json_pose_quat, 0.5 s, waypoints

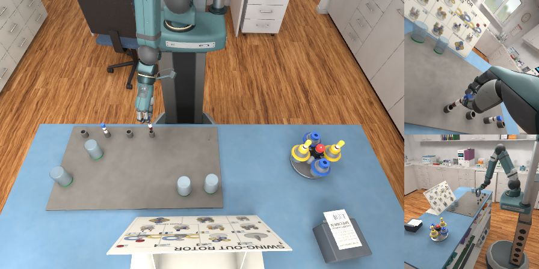R 468 -112 135, 4 -1 -100, 95 -30 4, 7, tips 16 33 124, 21 57 125, 3 54 125. Base. Camera 1039 51 862, -56 5 -83, 2 100 4
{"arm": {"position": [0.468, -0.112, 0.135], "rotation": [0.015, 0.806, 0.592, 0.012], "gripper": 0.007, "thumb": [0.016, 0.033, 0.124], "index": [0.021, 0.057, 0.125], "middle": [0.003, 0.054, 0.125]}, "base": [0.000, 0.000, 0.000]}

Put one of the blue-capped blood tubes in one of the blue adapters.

{"arm": {"position": [0.474, -0.093, 0.142], "rotation": [0.014, 0.790, 0.612, 0.011], "gripper": 0.000, "thumb": [0.016, 0.040, 0.122], "index": [0.021, 0.052, 0.123], "middle": [0.004, 0.051, 0.124]}}
